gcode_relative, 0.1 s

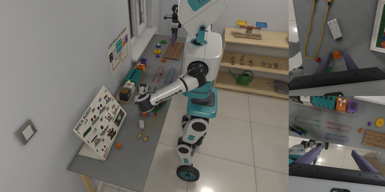R 270 -410 1096, 0 0 -100, 0 -100 0, 128. L 385 145 749, 0 0 -100, 99 15 0, 52. Base. Camera 66 1166 1897, 22 -71 -67, -96 -27 -3

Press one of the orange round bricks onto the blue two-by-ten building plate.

T2 G91 G1 X0.0 Y0.0 Z0.0 A0.0 B0.0 C0.0 S11.6
